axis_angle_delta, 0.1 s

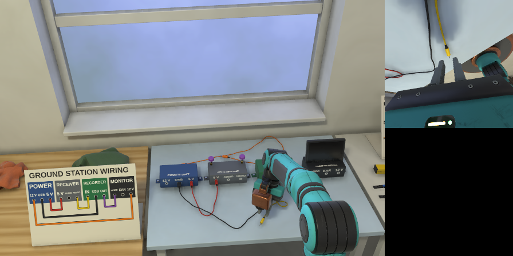R 482 261 58, -34 3 -94, -8 -100 0, 20. Camera -576 39 1253, 72 36 -59, 42 -91 -3

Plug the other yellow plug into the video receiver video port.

position: 0.0 0.0 -2.3; gripper: 2.0
